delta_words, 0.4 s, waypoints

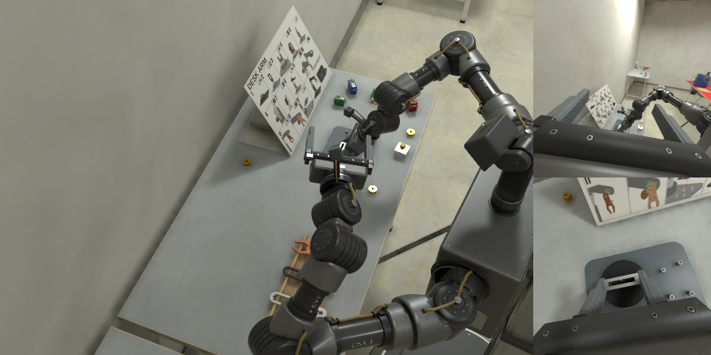R 183 1602 1379, -52 83 20, 38 1 93, 54. L 118 1053 940, 10 7 99, 98 15 -11, 110. Base. Camera 1657, -3 78 62, 100 3 0

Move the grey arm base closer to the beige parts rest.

R left 34 up 66 near 29 tipaway 3 ccw 3 tipright 2 close 10 L right 3 up 1 near 4 tipaway 0 B500500500
